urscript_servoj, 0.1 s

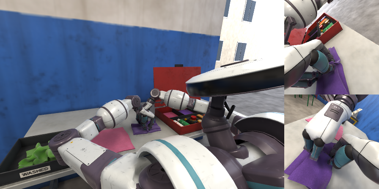R joints 115 36 -74 81 109 -73 -49, 816 -69 846, -4 2 -100, -1 100 2, 4, tips 23 42 153, 30 66 155, 6 65 155. L joints 111 30 -71 98 91 -66 -29, 737 -70 846, 9 -1 -100, 0 100 -1, 6, tips 20 -42 154, 30 -68 155, 6 -68 155. Torso joints 277. Base. Camera -59 343 1361, 87 -40 -28, -41 -91 2
servoj([2.0112, 0.6232, -1.3003, 1.4084, 1.9083, -1.2707, -0.8601]) # right
rq_move(247) # right
set_thumb([0.023, 0.042, 0.153]) # right
set_index([0.030, 0.066, 0.155]) # right
set_middle([0.006, 0.065, 0.155]) # right
servoj([1.9336, 0.5256, -1.2408, 1.7024, 1.5861, -1.1604, -0.5080]) # left
rq_move(242) # left
set_thumb([0.020, -0.042, 0.154]) # left
set_index([0.030, -0.068, 0.155]) # left
set_middle([0.006, -0.068, 0.155]) # left
set_torso([0.277])
set_base([0.000, 0.000, 0.0000])

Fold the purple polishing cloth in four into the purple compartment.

servoj([2.0107, 0.6214, -1.2996, 1.4048, 1.9087, -1.2724, -0.8613]) # right
rq_move(255) # right
set_thumb([0.024, 0.067, 0.144]) # right
set_index([0.029, 0.047, 0.147]) # right
set_middle([0.007, 0.054, 0.150]) # right
servoj([1.9332, 0.5273, -1.2403, 1.7033, 1.5880, -1.1634, -0.5066]) # left
rq_move(255) # left
set_thumb([0.023, -0.059, 0.149]) # left
set_index([0.029, -0.059, 0.151]) # left
set_middle([0.006, -0.061, 0.152]) # left
set_base([0.000, 0.000, -0.0001])
